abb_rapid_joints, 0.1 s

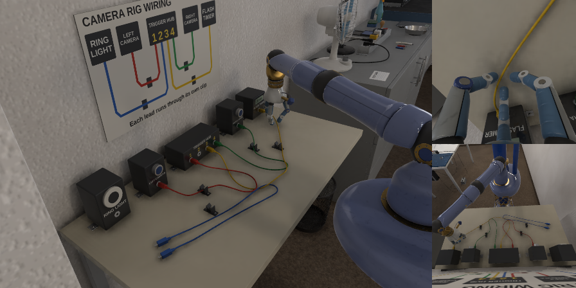R joints 22 85 -57 21 -123 -84 101, 626 -340 805, -1 0 -100, 78 63 -1, 24, tips 0 -20 146, 18 10 145, -17 10 145. Torso joints 501. Base. Camera 72 730 1456, 53 -66 -54, -80 -60 -5
MoveAbsJ [22.3,84.7,-56.8,21.1,-123.4,-84.2,101.1], vmax, fine, tool0;
g_MoveTo 23.8;
Set_thumb [0.0,-20.2,145.6];
Set_index [17.7,10.0,145.0];
Set_middle [-16.7,9.6,145.3];
Set_torso [501.3];
Set_base [0.0,0.0,0.0];

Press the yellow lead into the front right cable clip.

MoveAbsJ [28.0,89.4,-55.9,7.5,-123.9,-86.5,105.8], vmax, fine, tool0;
g_MoveTo 11.5;
Set_thumb [0.0,-12.2,142.6];
Set_index [8.7,4.9,141.0];
Set_middle [-7.7,4.6,141.2];
Set_base [0.2,0.1,0.0];
